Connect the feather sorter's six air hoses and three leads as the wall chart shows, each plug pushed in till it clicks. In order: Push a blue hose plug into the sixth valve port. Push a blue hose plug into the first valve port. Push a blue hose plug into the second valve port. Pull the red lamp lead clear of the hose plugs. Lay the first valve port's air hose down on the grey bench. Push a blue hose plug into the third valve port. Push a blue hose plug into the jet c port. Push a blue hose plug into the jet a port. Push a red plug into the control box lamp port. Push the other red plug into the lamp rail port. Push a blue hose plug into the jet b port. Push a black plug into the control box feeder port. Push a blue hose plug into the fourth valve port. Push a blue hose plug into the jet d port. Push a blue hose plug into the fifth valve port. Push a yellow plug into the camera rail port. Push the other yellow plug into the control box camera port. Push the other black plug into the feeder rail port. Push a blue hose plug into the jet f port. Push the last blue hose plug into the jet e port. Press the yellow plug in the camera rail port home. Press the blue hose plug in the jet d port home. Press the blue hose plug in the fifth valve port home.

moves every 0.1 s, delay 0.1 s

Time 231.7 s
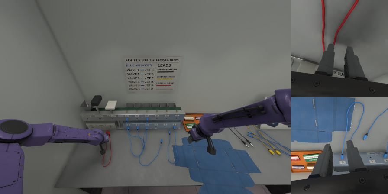C538 R572640319496599516402499480030e580516263 L420689341489594533405500468024e395571283 E500538

L500502521494501498500
L500503523494502498496
L500504523494502498500
L499507522495502499500
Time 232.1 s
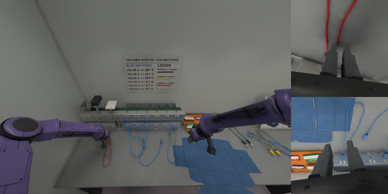C538 R572640319496599516402499480030e580516263 L420690349492596526405500470014e399572286 E500538

L498511516
L499513510
L499512504
L499509502
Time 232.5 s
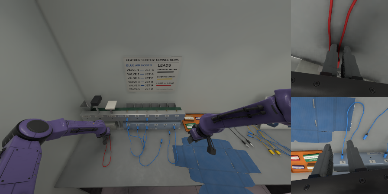C538 R572640319496599516402500480030e580516263 L419694354493597522404500471014e403578289 E500538

hold
hold
hold
L499502501500500500486
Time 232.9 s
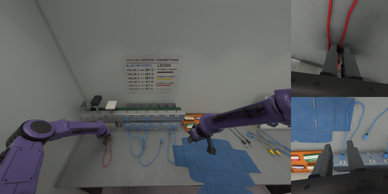C538 R572640319496599516402499480030e580516263 L419695355493597523404500471014e403580290 E500538

hold
hold
hold
L500500500
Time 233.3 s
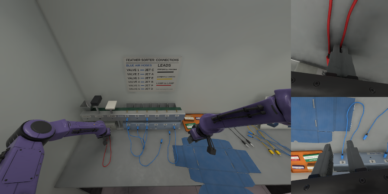C538 R572640319496599516402499480030e580516263 L419696355493597522404500471003e404580290 E500538

hold
hold
hold
L498499498
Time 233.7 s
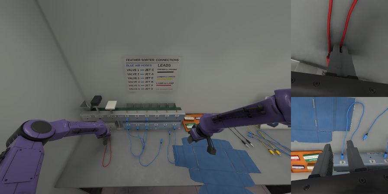C538 R572640319496599516402499480030e580516263 L419696355493597522404500471003e404580290 E500538

L495499496499501499500
L491499494499502499500
L488499492499503499500
L485498490500503500500
